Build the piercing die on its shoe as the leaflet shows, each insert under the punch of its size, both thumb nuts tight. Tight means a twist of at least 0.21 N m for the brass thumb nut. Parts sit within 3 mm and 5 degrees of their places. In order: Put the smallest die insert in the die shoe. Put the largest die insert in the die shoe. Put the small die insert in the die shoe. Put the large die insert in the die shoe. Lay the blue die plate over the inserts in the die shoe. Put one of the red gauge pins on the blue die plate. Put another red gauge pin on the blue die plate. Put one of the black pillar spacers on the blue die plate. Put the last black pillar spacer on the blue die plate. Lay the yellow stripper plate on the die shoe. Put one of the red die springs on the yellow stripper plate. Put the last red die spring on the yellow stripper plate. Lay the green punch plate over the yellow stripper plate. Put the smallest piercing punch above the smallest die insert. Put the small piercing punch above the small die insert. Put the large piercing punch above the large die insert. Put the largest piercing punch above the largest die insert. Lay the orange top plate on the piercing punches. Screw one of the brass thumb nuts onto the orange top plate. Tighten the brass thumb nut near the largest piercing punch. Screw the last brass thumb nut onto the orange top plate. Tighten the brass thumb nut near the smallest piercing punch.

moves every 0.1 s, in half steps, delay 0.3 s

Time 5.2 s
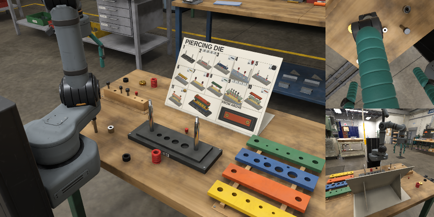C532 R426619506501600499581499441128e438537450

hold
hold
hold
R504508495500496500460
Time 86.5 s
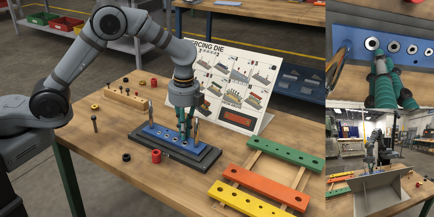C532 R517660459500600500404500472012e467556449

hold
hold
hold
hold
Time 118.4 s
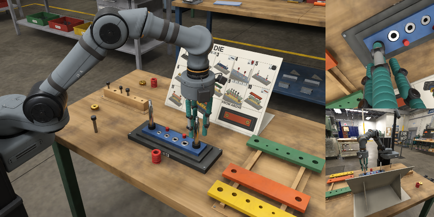C532 R526644446501600500406501535035e469558439

R500466500
hold
R500498500
hold
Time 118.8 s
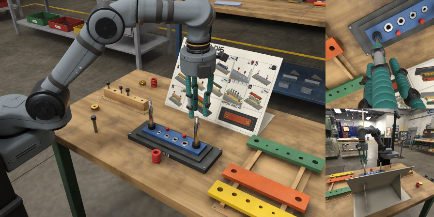C532 R526627446501600500406501535035e467555441

hold
hold
B500494500
B500483500
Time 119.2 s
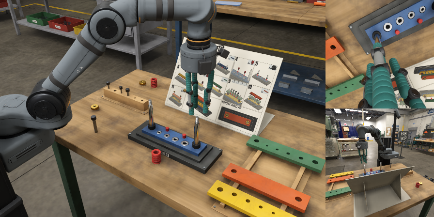C532 R526625446500600500406500535035e468556441

B499471500
R506504496502500501500 B498460500
R502502494 B498450500
B498443500
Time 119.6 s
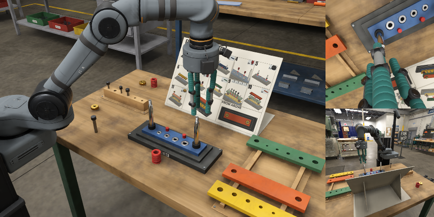C532 R529625444501600499406501535035e470556439

B498438500
B498436500
B497436500
B497438500
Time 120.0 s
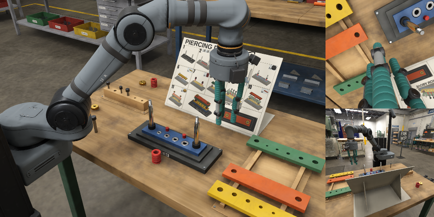C532 R548625430500600500406500535035e486556427

B498442500
B499448500
B499457500
B498467500
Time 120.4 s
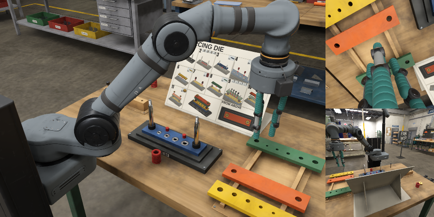C532 R570625413500600500406500535035e508556410

B499478499
B500490499
hold
hold
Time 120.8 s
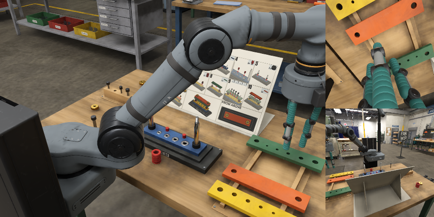C532 R584625402500600500406500535035e524556398

hold
hold
hold
hold
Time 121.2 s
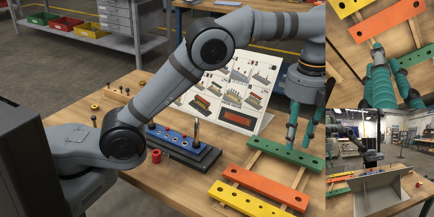C532 R584625402500600500406500535035e526556397

hold
R493506495500492500540
R487514490500482500540
R475524483500468500540
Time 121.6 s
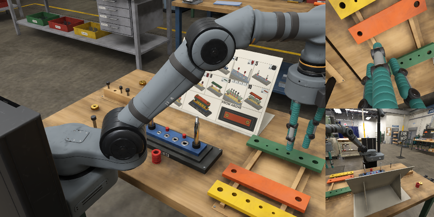C532 R585625402500600500406500535035e526556397

R464532477500454500540
R456540471500442500540
R451544467500436500540
R449546466498434499500
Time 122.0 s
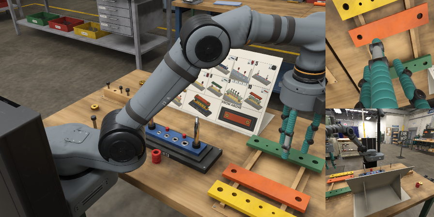C532 R581629399500600500402500518055e523553395

R449546466498436499500
R448548468500436500500
R451546467499436502500
R455542468499440502500
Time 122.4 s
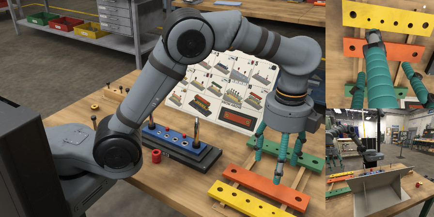C532 R570639392501600500405501470090e514548389

R459538474499448502500
R469528481500462500500
R480516490500476500500e492502484
R492506494
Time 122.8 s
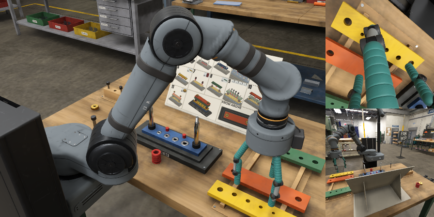C532 R560649385500600500429500430099e508546383

hold
hold
hold
R500510500
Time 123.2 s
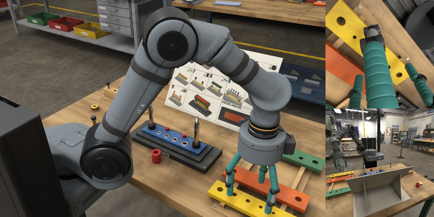C532 R556652383501600500440500420099e506546380

R500520500
R501534503
R499542502
R499542502
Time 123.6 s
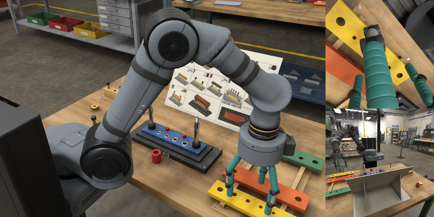C532 R556653383500600500440500420099e506546380

R500538500500498500500
R500530500
R500522500
R500512500
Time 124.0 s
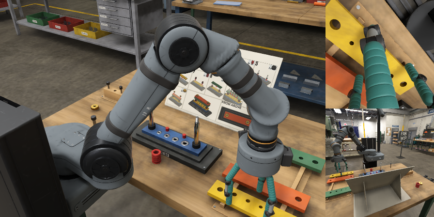C532 R556662384500600500440500420099e511549380

hold
hold
R500500500500500500471
hold
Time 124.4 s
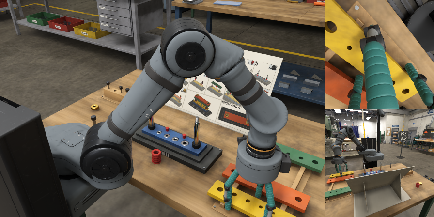C532 R556666384500600500441500420099e513551381

hold
hold
hold
hold
hold
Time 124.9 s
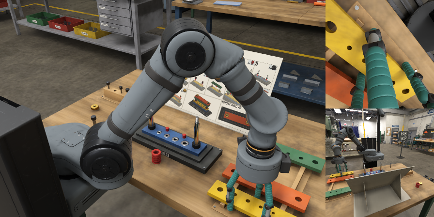C532 R556666384500600500441500420083e513551381

hold
R500486500
R499472502500498500500
R499446513501488498500
R493428527501474498500
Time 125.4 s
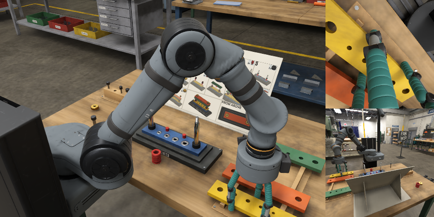C532 R556666384500600500440500420082e513551381

R487414547501456498500
R481418561501442498500
R480424570501436498500
R478428569500436500500
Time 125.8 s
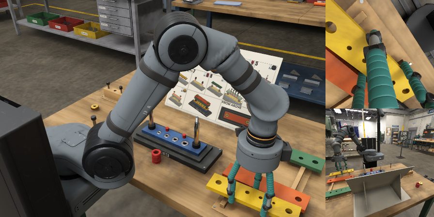C532 R555657386499600500449499414082e509547382

R480428570500436500500
R478430569503436499500
R477436566503434499500
R473442565500434500500
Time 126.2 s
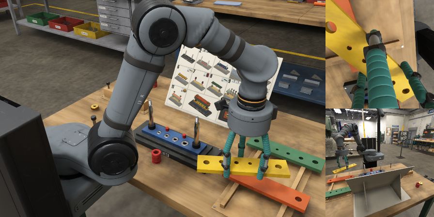C532 R551642400500600499493499400082e500542388

R470452563500436500500
R466462562500436500500
R463470558502436501500
R461476558502436501500
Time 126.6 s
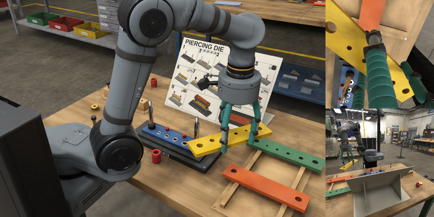C532 R546629414500600499542500409082e494540392

R460482555502436501500
R458488554502436501500
R454492553502436501500
R453496552500436500500
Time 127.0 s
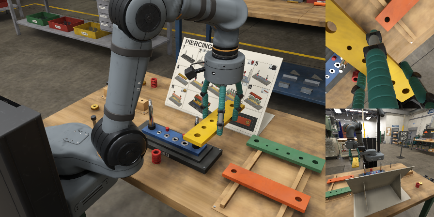C532 R539624427500600499581500441082e490539396

R453498552500436500500e495504513
R453500550499436502500
R454500548501436503500
R453500552502436501500
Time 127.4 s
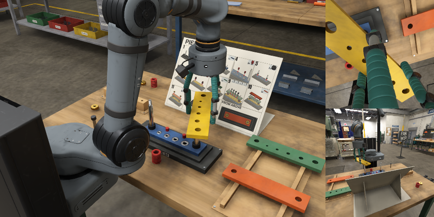C532 R530623438501600500599499487082e487538399

R453500552500436500500
R452500549499438502500
R455498546499442502500
R462498540499448502500
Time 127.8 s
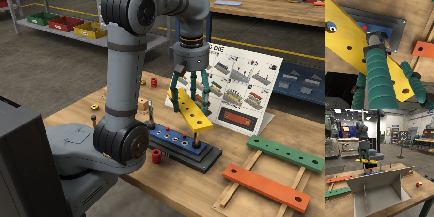C532 R520625450501600500593499536082e486538403

R473496528499462502500
R482496517502478501500
R491494507502492501500
hold
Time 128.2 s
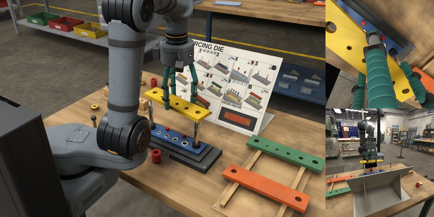C532 R511626460500600500568500573082e485539409

hold
hold
R502500496498500499500
R500508494
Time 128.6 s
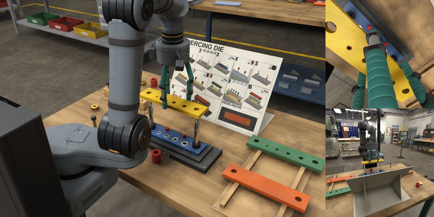C532 R509627462500600500560500580082e485539410

R500516496
R499520497
R498522499
R498522499
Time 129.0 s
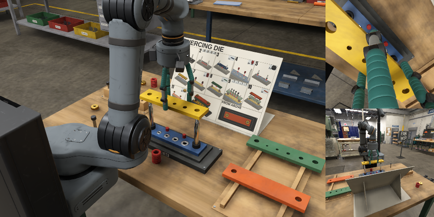C532 R509628462500600500560500580082e485539410

R499522497
R499522497
R500532500
R500542500
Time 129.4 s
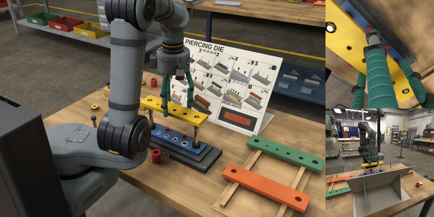C532 R509635462500600500560500580082e486540412

R500550500
R500550500
R500538500499500502500
R500522500
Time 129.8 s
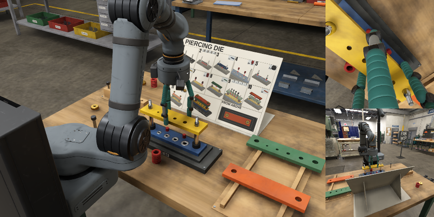C532 R509643462500600500560500580082e487541415

R500508500
hold
hold
hold
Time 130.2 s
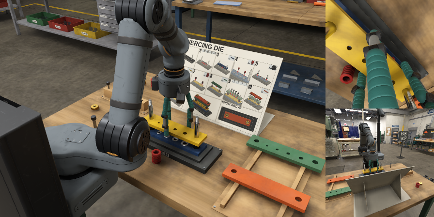C532 R509654462500600500560500580082e490543419

R498494499
R500498500
R500502500
R500502500
R500502500
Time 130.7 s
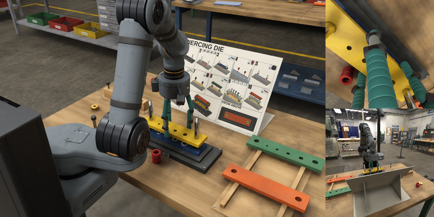C532 R509654462500600500560500580082e490544420

R499502502
R499500502
hold
hold
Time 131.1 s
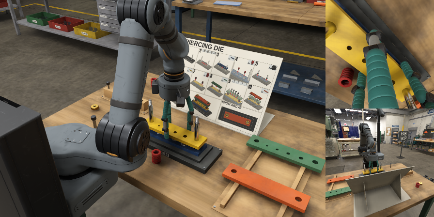C532 R509656462500600500560500580082e490544421

R500494500500500500500
hold
hold
hold
R500500500500500500514
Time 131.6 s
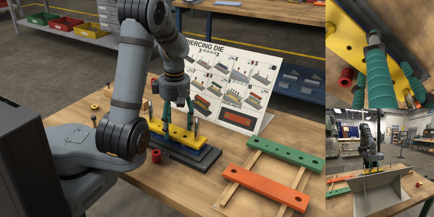C532 R509656462500600499560501580082e491544421

R500500500500500500512
hold
hold
hold
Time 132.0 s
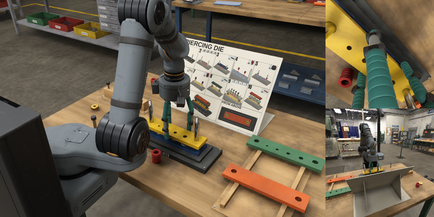C532 R509656462500600500560501580083e491544421

hold
hold
R498492499
R497480503501502498500
R498460516503510499500
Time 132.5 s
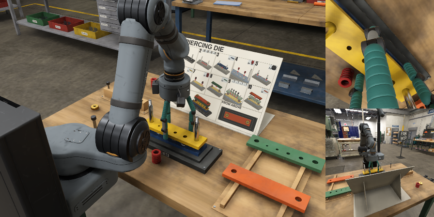C532 R509656462500600499560501580094e491544421

R498448532504520500460
R500446556509538499460
R498450579513554499460
R497450592514562502464
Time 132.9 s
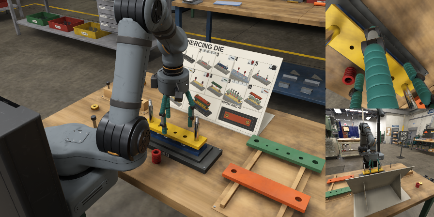C532 R509650464500600501564499577094e489543419

R498450594516562504500
R499452592516562504500
R499452592517562505500
R496452594517562507500
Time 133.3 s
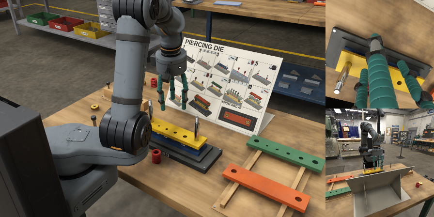C532 R509639481502600510589493545064e488542422

R496454594518562509500
R494462593518562509500
R490474591517560511500
R484486591514560512500
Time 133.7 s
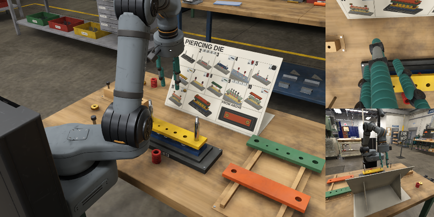C532 R508628501505598519600495499050e487543431

R482498590514562514500
R478512590513562516500e495530565
R474524589510562517500
R470536587509562519500
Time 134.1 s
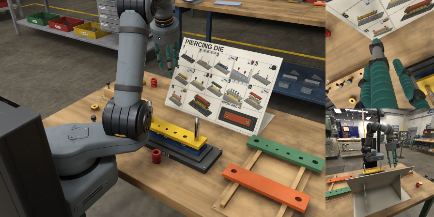C532 R506624521507596526589506454050e486545443

R467544590509562519500
R465550589508560518500
R466550588508560518500
R467550586508562518500
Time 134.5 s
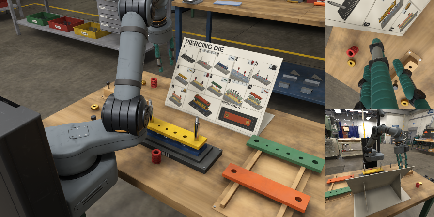C532 R500630540507595529556520420050e485552459

R467550586508562518500
R467546579507556516500
R471542570507548514500
R481530551507536509500
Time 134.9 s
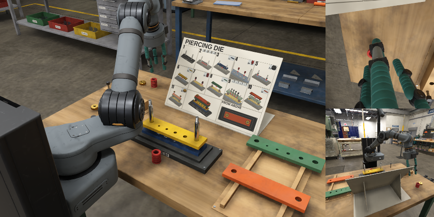C532 R493640559508595529511528405050e481563477

R491518531504522506500
R497506514503510503500
hold
R500500500
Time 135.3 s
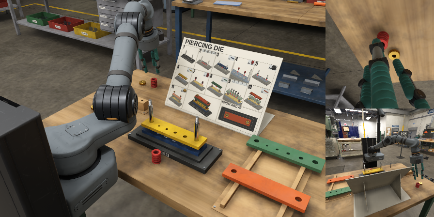C532 R487648572508595529477530408050e475573491

hold
R499504502
R502514505
R503524508
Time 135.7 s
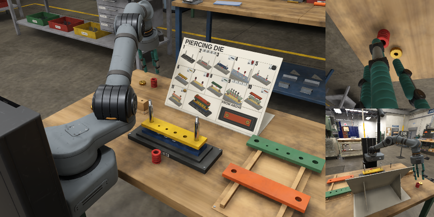C532 R487648573508595530474531409050e475575493

R506538511
R505548513
R505548513
R504540512
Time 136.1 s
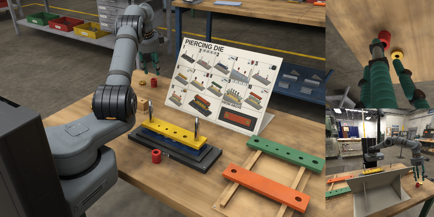C532 R488652575508595530474531408050e475577494

R504532510
R503526508
R502514505
R499504502
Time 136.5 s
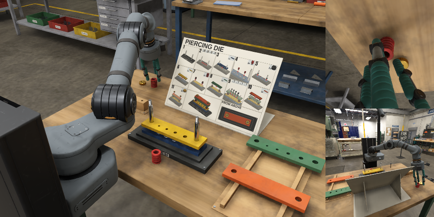C532 R489662577508595530474531408050e476583497

hold
R498500499500500500486
R500500500
hold
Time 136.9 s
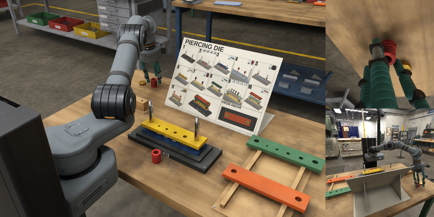C532 R489665578508595530474531408050e476585498

hold
hold
hold
R500488500
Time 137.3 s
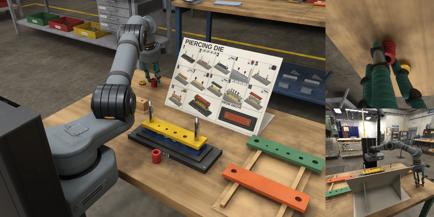C532 R489665578508595530474531408039e476585498

R500478496500500500506e502496494
R498472478e505476476
R499476456e509458456
R498482436e514452441
R495490422e514454430
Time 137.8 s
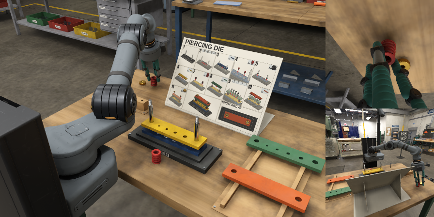C532 R489662577508595530474531408039e476585497

R496494416
R495498418
R495506429
R495516444
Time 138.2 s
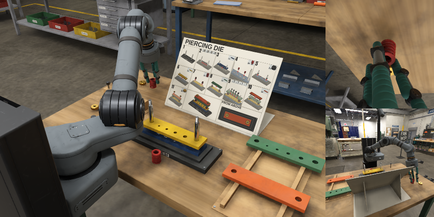C532 R488658563509595531474532409039e478575485

R496522468
R498524488
R499516497
hold
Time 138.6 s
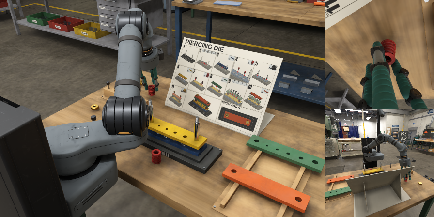C532 R487660549508595531474532409039e479568472

hold
hold
hold
R502504501
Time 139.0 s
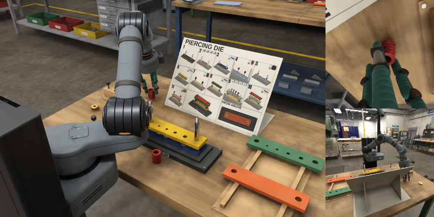C532 R487663548508595530474531408039e479569472

R500506500
R500508500
R500508500
R500508500
R500500500
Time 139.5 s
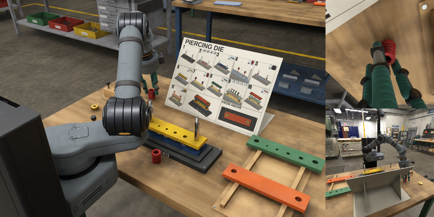C532 R487664548508595530474531408039e479569472

hold
hold
hold
hold
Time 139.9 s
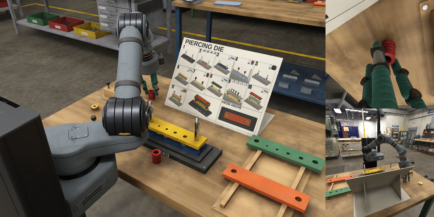C532 R487664548508595530474531408039e479570473

hold
R500500500500500500514
R500500500500500500511
hold
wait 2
